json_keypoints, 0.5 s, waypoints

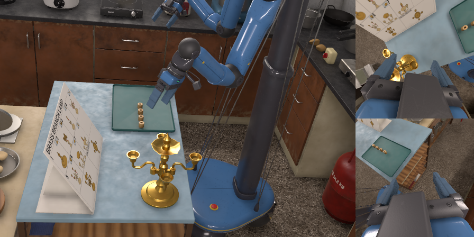R 417 -363 264, 55 50 -67, 67 -74 0, 94. L 486 469 302, 38 7 -92, -57 -76 -30, 94. Base. Camera 640 1757 1126, -15 -81 -56, -99 10 12
{"right": {"points": [350.4, -422.7, 343.8, 378.5, -320.6, 263.6, 455.0, -405.1, 263.9]}, "left": {"points": [439.9, 460.9, 412.2, 453.3, 425.5, 284.9, 518.6, 512.6, 318.5]}, "base": [0.0, 0.0, 0.000]}

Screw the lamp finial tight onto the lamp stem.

{"right": {"points": [350.6, -422.7, 343.7, 378.7, -320.6, 263.5, 455.2, -405.1, 263.8]}, "left": {"points": [452.5, 351.4, 404.3, 488.5, 309.8, 283.4, 507.2, 420.2, 304.7]}, "base": [0.2, 0.1, 0.000]}
